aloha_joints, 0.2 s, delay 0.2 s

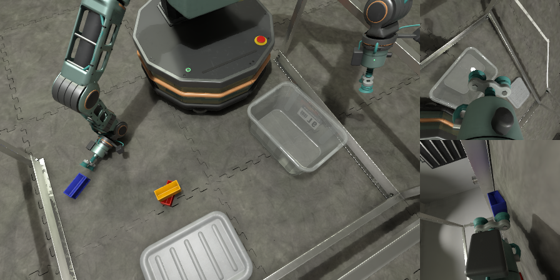R joints 39 47 29 71 -25 98 77, 253 -639 46, 53 -84 -10, -4 9 -99, 0. L joints 137 19 31 116 32 2 35, 569 191 424, 45 -5 -89, 56 -76 33, 40. Torso joints 105. Camera 734 -372 965, -36 20 -91, 47 88 1
[2.385, 0.340, 0.537, 2.020, 0.566, 0.029, 0.612, 1.00, 0.672, 0.827, 0.512, 1.247, -0.444, 1.715, 1.350, 0.00, 0.105]

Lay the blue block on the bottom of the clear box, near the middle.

[2.385, 0.340, 0.537, 2.020, 0.566, 0.029, 0.613, 1.00, 0.669, 0.847, 0.547, 1.195, -0.430, 1.647, 1.332, 0.00, 0.105]
